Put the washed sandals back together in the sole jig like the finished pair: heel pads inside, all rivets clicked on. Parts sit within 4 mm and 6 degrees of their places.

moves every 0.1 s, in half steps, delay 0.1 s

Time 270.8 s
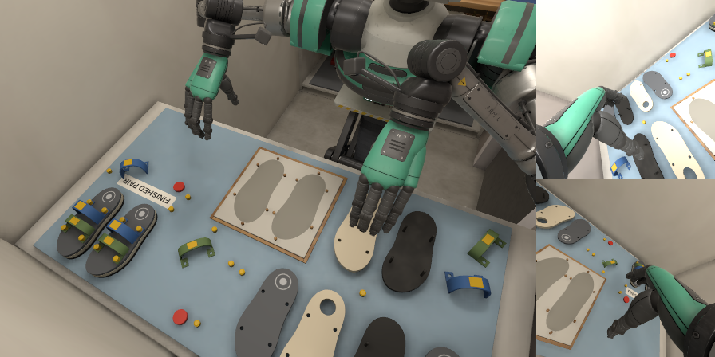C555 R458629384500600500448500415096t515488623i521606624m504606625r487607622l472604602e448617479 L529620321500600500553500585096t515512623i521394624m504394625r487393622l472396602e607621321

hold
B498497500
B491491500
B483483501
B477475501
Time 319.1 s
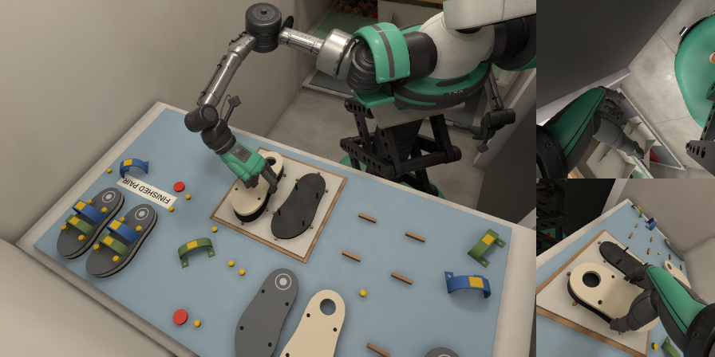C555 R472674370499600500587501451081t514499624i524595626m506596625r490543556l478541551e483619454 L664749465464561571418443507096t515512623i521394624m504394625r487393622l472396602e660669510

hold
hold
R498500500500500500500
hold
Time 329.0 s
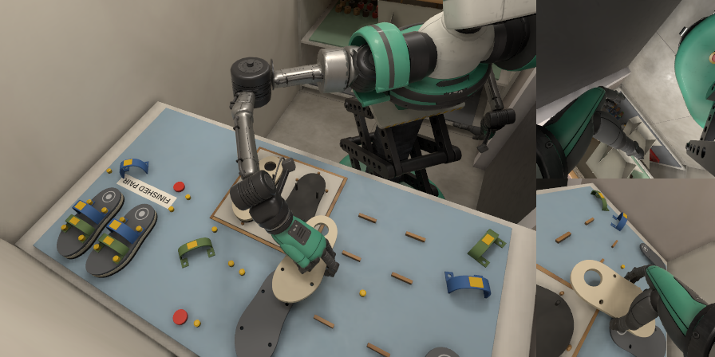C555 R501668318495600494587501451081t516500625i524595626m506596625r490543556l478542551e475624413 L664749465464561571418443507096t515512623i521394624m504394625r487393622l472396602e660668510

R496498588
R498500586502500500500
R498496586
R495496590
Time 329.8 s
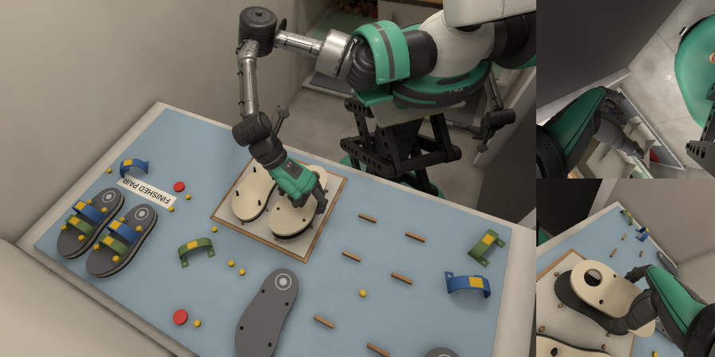C555 R500669353495600494587501451081t516500625i524595626m506596625r490543556l478542551e480616447 L664749465464561571418443507096t515512623i521394624m504394625r487393622l472396602e660668510

R499518510
R500516502
R500512500
hold
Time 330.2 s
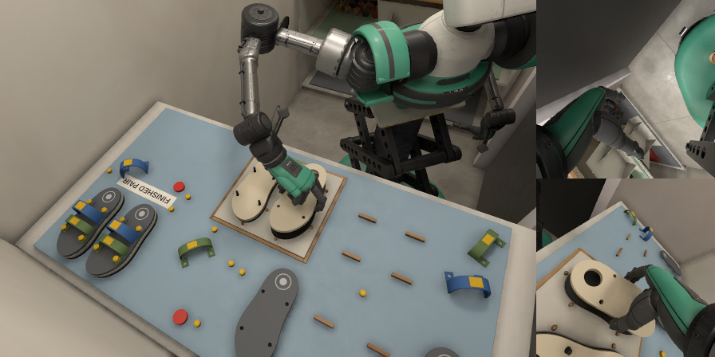C555 R500672354495600494587501451081t516500625i524595626m506596625r490543556l478542551e481616448 L664749465464561571418443507096t515512623i521394624m504394625r487393622l472396602e660668510

hold
hold
R502502504
R501504506
R500502504500502500500
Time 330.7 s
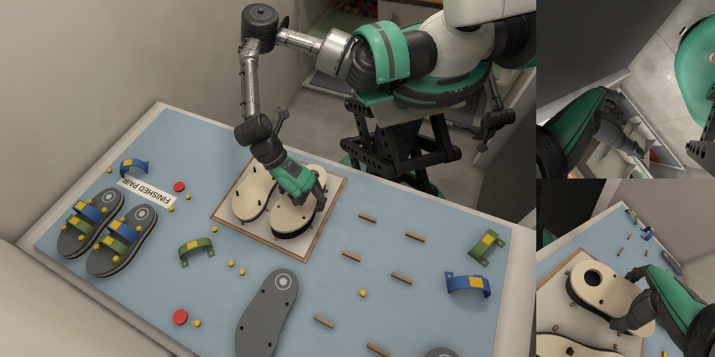C555 R500673355495600494587501451081t516500625i524595626m506596625r490543556l478542551e481616449 L664749465464561571418443507096t515512623i521394624m504394625r487393622l472396602e660668510

hold
hold
hold
R498500498
hold
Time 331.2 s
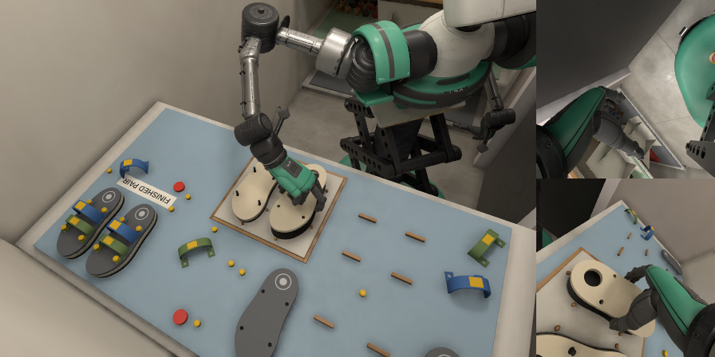C555 R500673355495600494587501450081t516500625i524595626m506596625r490543556l478542551e481616449 L664749465464561571418443507096t515512623i521394624m504394625r487393622l472396602e660668510

hold
hold
R500502500
R500504502
R500508502
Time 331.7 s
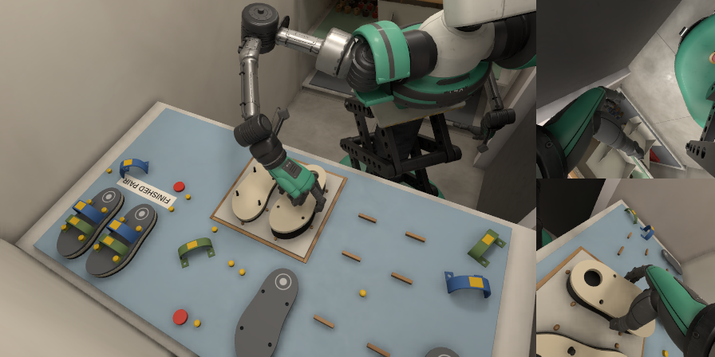C555 R499674355495600494587501451081t516500625i524595626m506596625r490543556l478542551e481616449 L664749465464561571418443507096t515512623i521394624m504394625r487393622l472396602e660668510

R500508502
hold
R498502500
Rt500522500i500489501m499487499
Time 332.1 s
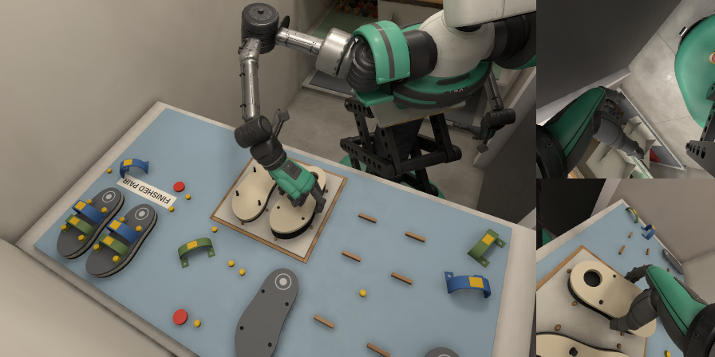C555 R499675355495600494587501451081t515500625i524595626m506597625r490543556l478542551e481616449 L664749465464561571418443507096t515512623i521394624m504394625r487393622l472396602e660668510

R500500500
hold
R500500500
R500504500
R500508500
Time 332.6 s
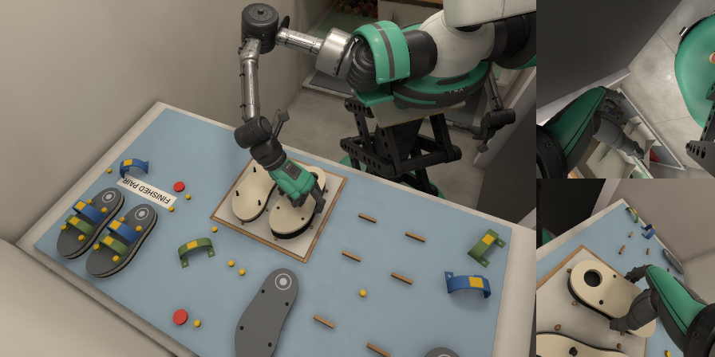C555 R499675355495600494587501450081t515499625i524594626m506596625r490543556l478542551e481616449 L664749465464561571418443507096t515512623i521394624m504394625r487393622l472396602e660668510

R500510500
R500510500
R500512500
R502514500
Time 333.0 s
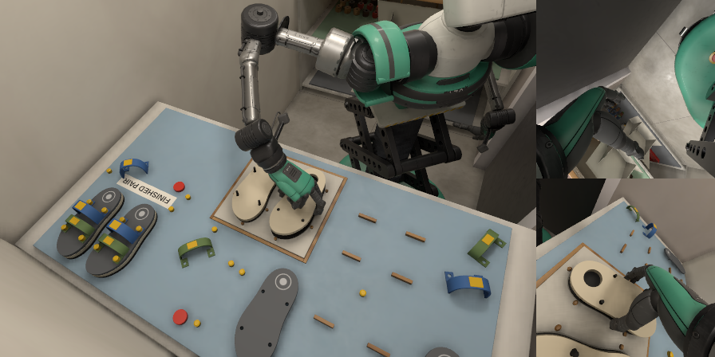C555 R499678355495600494587501451081t515499625i524594626m506596625r490543556l478542551e481617448 L664749465464561571418443507096t515512623i521394624m504394625r487393622l472396602e660668510

R502514500
R500512500
hold
R500502500
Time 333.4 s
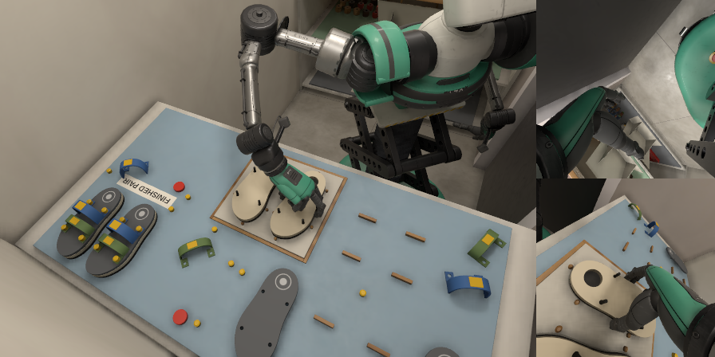C555 R500680355495600494587501451081t515499625i524594626m506596625r490543556l478542551e480617448 L664749465464561571418443507096t515512623i521394624m504394625r487393622l472396602e660668510

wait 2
Rt500517501i500492501m499491500
Rt500506500i500497500m500497500
Rt500499500i500501500m500501500
Rt500499500i500501500m500501500
Rt500499500i500502500m500502500
Rt500498500i500502500m500502500
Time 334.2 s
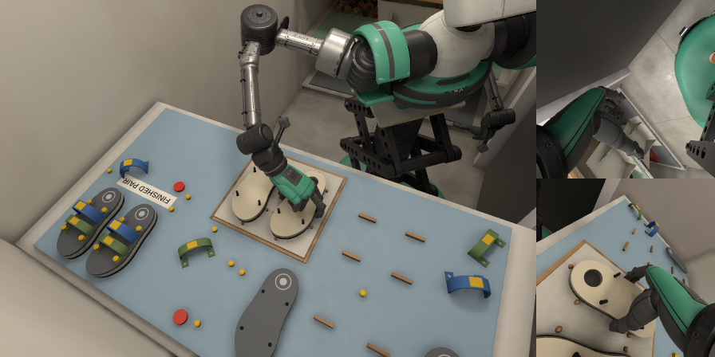C555 R500680355495600494587501451086t515497624i524597625m506599625r490543556l478542551e481617448 L664749465464561571418443507096t515512623i521394624m504394625r487393622l472396602e660668510

Rt500495500i500505500m500505500r500499501l500499501
Rt500495500i500505500m500504500r500500503l500498504
Rm500502500r500499504l500499503
Rr500497505l501498503
Rr500498505l501499504
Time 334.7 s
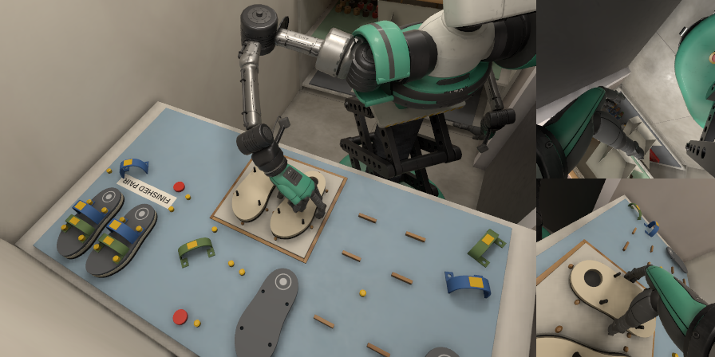C555 R500680355495600494587501451096t515491624i524602625m506602625r490542559l478540555e481617448 L664749465464561571418443507096t515512623i521394624m504394625r487393622l472396602e660668510

Rr500499505l501499504
Rl500501503
Rr500500502l500500502
hold
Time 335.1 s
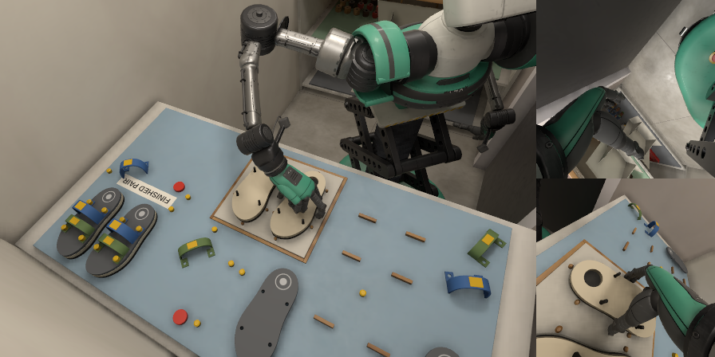C555 R500680355495600494587501451096t515491624i524602625m506602625r490540565l479539559e481617448 L664749465464561571418443507096t515512623i521394624m504394625r487393622l472396602e660668510

R500498500r500500501
R498484500
R498470502
R496454503
R491446505t500502500i499498500m500498500
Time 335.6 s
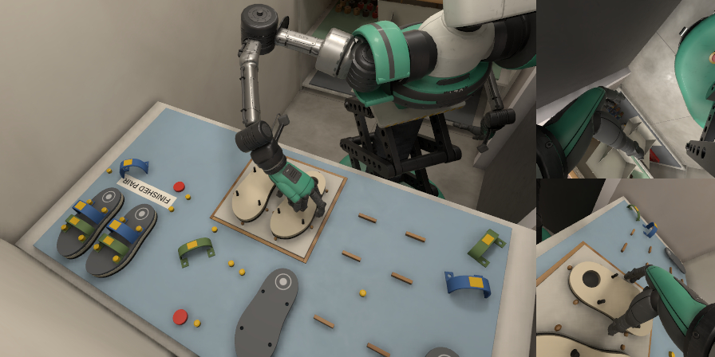C555 R499676355495600494587501450096t515491624i524602625m506602625r490540566l479539560e481616449 L664749465464561571418443507096t515512623i521394624m504394625r487393622l472396602e660668510

R473454509500504500500t500505502i499498501m500497501r500500499l500500499
R452470514502512498500t500502500i500498500m501498500r500499500l501500500
R429484522502516498500t500502500i500499500r500499500
R417492524502518498500t500508501i500496500m500496500r500500498l500501499
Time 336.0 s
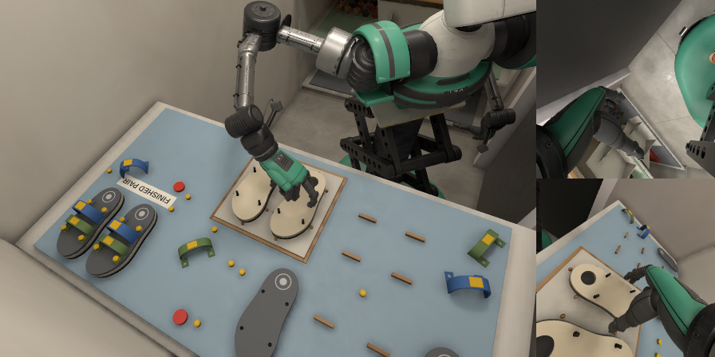C555 R492668357496600495584501446089t515495625i524599626m506600625r490540566l479539559e483616453 L664749465464561571418443507096t515512623i521394624m504394625r487393622l472396602e660668510

R410498526502518498500t500503500i500498500m500496500r500501500l500501500
R411502524502518498500t500503499i500497499m500495500
R411502520502518498500i500497499m500495500l500500501
R411498518502518500500t500502500i500496500m500495500
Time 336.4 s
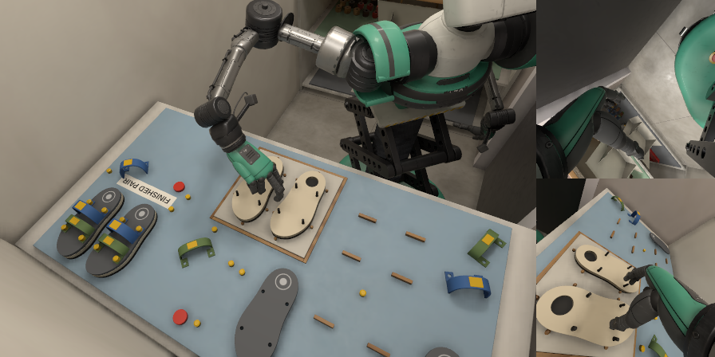C555 R473667363497600497576500435080t515500625i524595625m506595625r490540566l479540559e483617454 L664749465464561571418443507096t515512623i521394624m504394625r487393622l472396602e660668510

R411498518502518500500t500505500i500494500m500495500
R413498520502518500500t500504500i500498500m500499500
R413498522502518500500t500510500i500496500m500497500r500500499l500500499
R413498522500520498500t500502500i500496500m500495500r500499500l500499500e494500479
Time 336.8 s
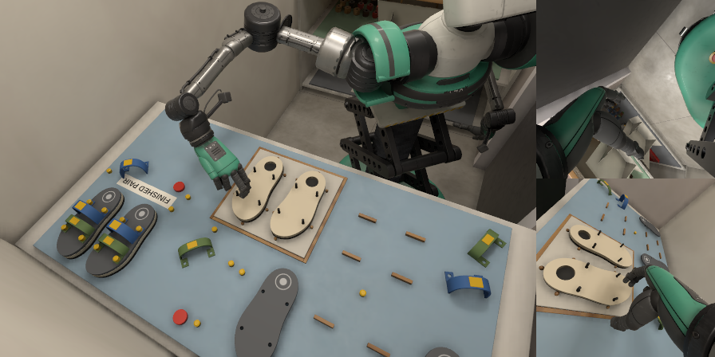C555 R454667367498600498567500425071t515504624i523591625m506591625r490541566l479539560e482618451 L664749465464561571418443507096t515512623i521394624m504394625r487393622l472396602e660668510

R415500524500520498500t500504500i500495500e493500477
R416498528502518500500t500504500i500495500m500495500r500500501
R416494526502518500500t500504500i500495500m500495500
R419498525502518500500t500504500i500495500m500495500
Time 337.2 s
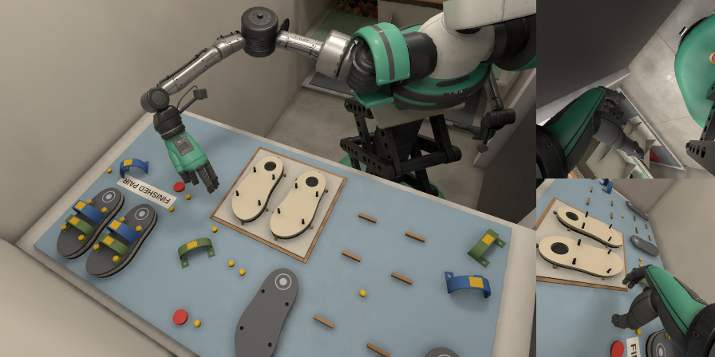C555 R435666372499600499555500417059t515510624i523585625m506584625r490540566l479539560e479619446 L664749465464561571418443507096t515512623i521394624m504394625r487393622l472396602e660668510

R429508520502514500500t500504500i500495500m500495500
R442520513502510500500t500501500i500499500m500499500
R457536509t500507499i500496500m500496499r500500498l500501499
R467544504t500501500i500499500m500499500r500500499l500501500
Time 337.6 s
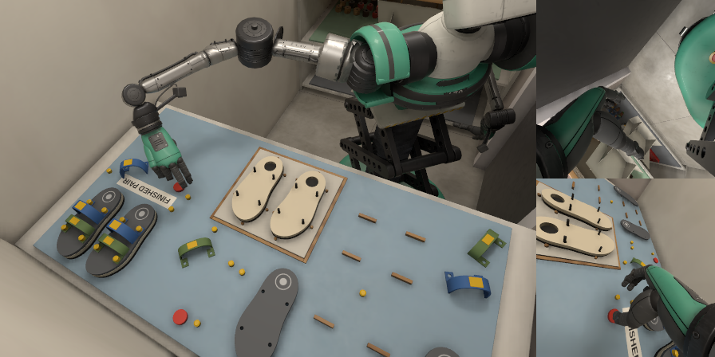C555 R421669376500600500547500412051t515514624i523580625m506580625r490540566l479539560e476623438 L664749465464561571418443507096t515512623i521394624m504394625r487393622l472396602e660668510

R478540501t500505500i500497500m500497500
R484530500t500498500i501500500m500501500r500500501
R492516499t500499500
R498504500i500501500m500501500
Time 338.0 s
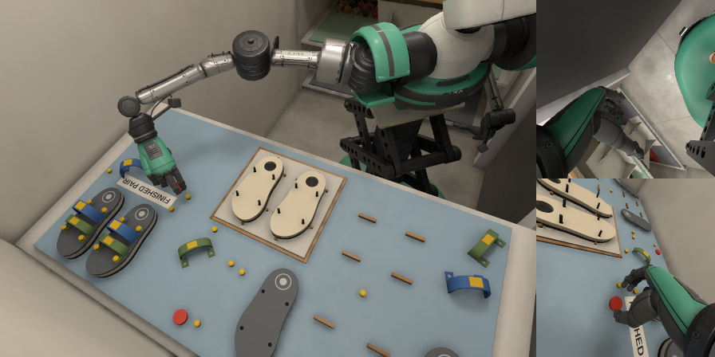C555 R416677377500600500547500412046t515517624i524578625m506578625r490540566l478540560e475626433 L664749465464561571418443507096t515512623i521394624m504394625r487393622l472396602e660668510

hold
hold
R500504500t500501500i500499500m500499500
R498508500t500502500i500497500m500498500
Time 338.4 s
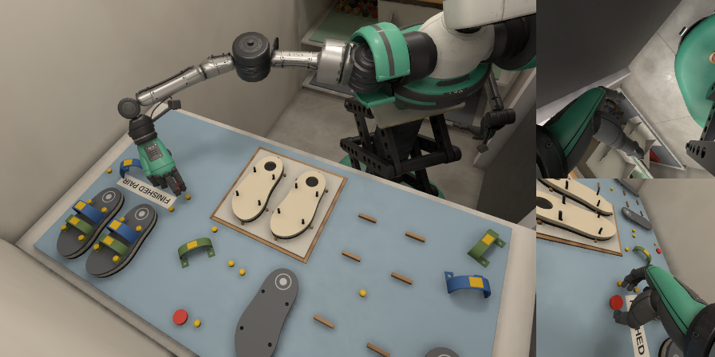C555 R416677376500600500547500412048t515516624i524578625m506579625r490540566l478540560e475626433 L664749465464561571418443507096t515512623i521394624m504394625r487393622l472396602e660668510

R498512502t500504500i500498500
R498516502t500511498i500495499m500496499r500500498l501500498
R498518500t500502500i500499500m500499500r499500500l501500500
R498516500t500498500r500500501
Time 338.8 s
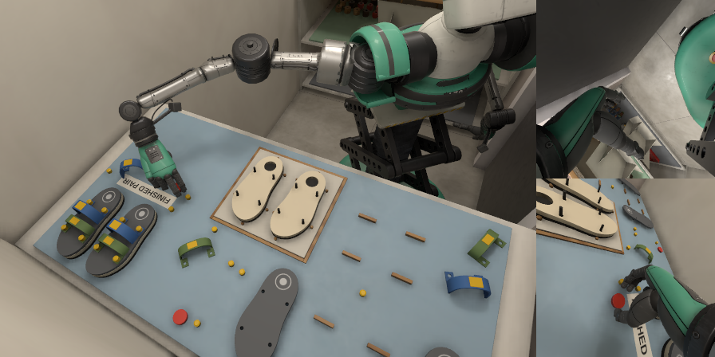C555 R416681377500600500547500412037t515523623i524574625m506575625r490540565l479540559e475628432 L664749465464561571418443507096t515512623i521394624m504394625r487393622l472396602e660668510

R498512500r500500501
R500508500
R500504500
R500502500
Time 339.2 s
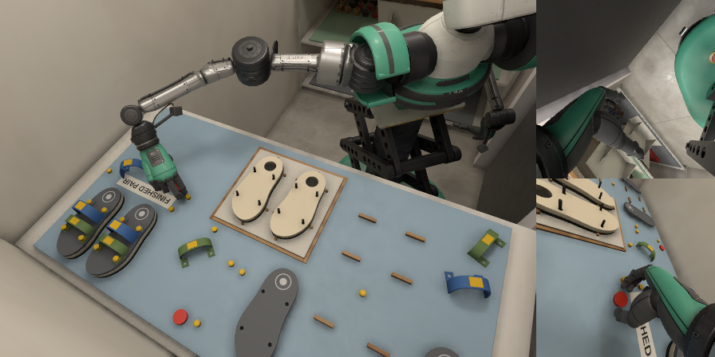C555 R416683377500600500547500412042t515519624i524575625m506576625r490540566l479539560e475629432 L664749465464561571418443507096t515512623i521394624m504394625r487393622l472396602e660668510

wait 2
Rt500504500i500495500m500496500
hold
Rt500504500i500495500m500496500
Rt500503500i500495500m500496500
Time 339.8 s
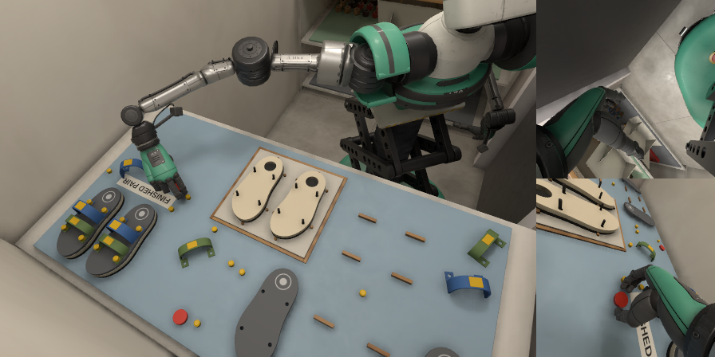C555 R416683376500600500547500412035t515522624i524572625m506572625r490540566l479539560e475629432 L664749465464561571418443507096t515512623i521394624m504394625r487393622l472396602e660668510

Rt500503500i500495500m500496500
Rt500503500i500495500m500496500
Rt500503500i500495500m500496500
Rt500503500i500494500m500496500
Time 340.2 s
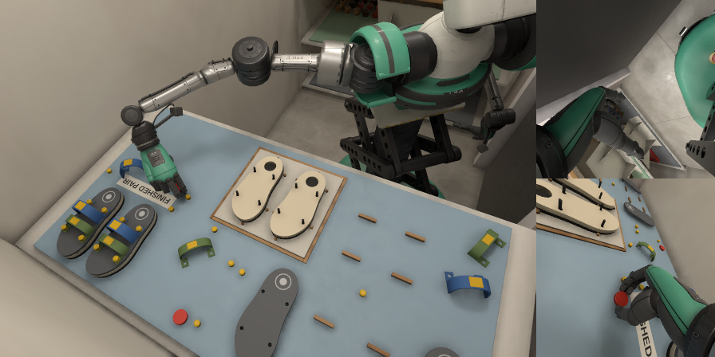C555 R416683376500600500547500412028t515525624i524567626m506568625r490540566l479539560e475629432 L664749465464561571418443507096t515512623i521394624m504394625r487393622l472396602e660668510

Rt500499500i500499499m500496500
Ri500500499m500495500
Rt500502500i499497499m500500499
Rt500508499i499494500m500500499r500500499l500500499
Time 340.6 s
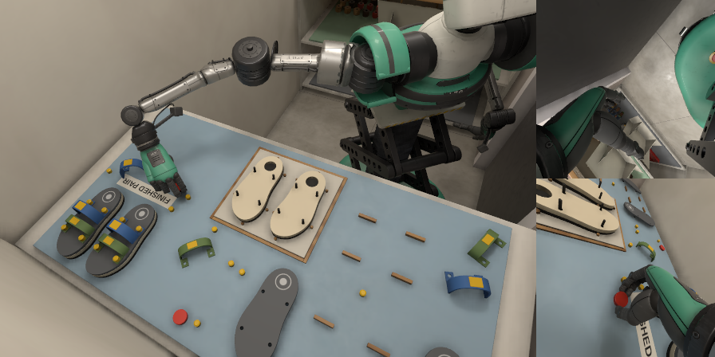C555 R416683376500600500547500412026t515524624i524566625m506564625r490540566l479539560e475629432 L664749465464561571418443507096t515512623i521394624m504394625r487393622l472396602e660668510

Rt501512498i499493499m500498499r500500497l500500497
R500496500t501513497i499492498m500496499
R500488502m500495499r500500497l501500497
R500478502i499492498r500500497l501500498
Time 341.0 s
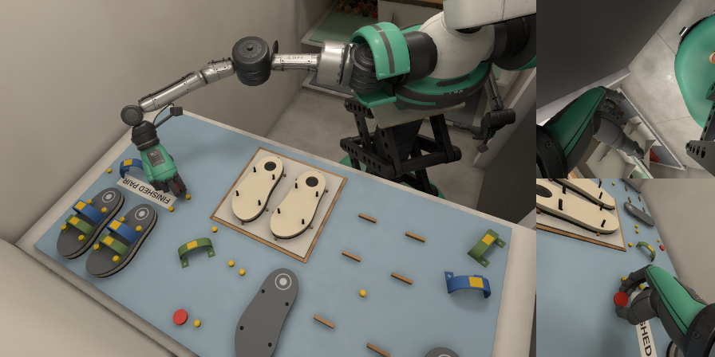C555 R416683377500600500547500412024t515526624i524565626m506564625r490540563l479540557e475628432 L664749465464561571418443507096t515512623i521394624m504394625r487393622l472396602e660668510

R500476502l501500498
R500480500r500500497l500500498
hold
Rr500501497l500500498
